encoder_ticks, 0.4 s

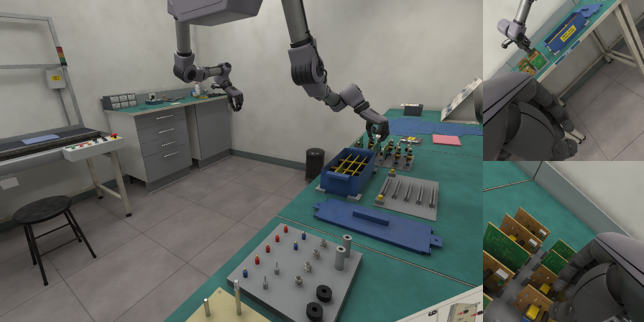R joints 14 5 53 -38 -67 99, 460 -434 105, 0 -5 -100, 10 -99 5, 14, tips 15 32 125, 22 61 126, 5 61 126, -11 40 66, -27 38 59. L joints 8 26 86 68 -96 -95, 407 324 196, 5 -9 -99, 10 99 -9, 8, tips 15 -35 124, 21 -58 125, 5 -58 125, -11 -40 66, -27 -38 59. Torso joints 707. Base. Camera -670 -659 427, 69 62 -36, 65 -76 -6
2204,2110,2650,1618,1285,3170,14,15,32,125,22,61,126,5,61,126,-11,40,66,-27,38,59,2139,2345,3025,2825,958,969,8,15,-35,124,21,-58,125,5,-58,125,-11,-40,66,-27,-38,59,707,0,0,2048

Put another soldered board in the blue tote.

2205,2110,2644,1616,1291,3175,14,15,32,125,22,61,126,5,61,126,-12,40,65,-27,38,59,2139,2346,3024,2825,958,969,8,15,-36,124,21,-59,125,5,-58,125,-11,-40,66,-28,-38,59,707,0,0,2048
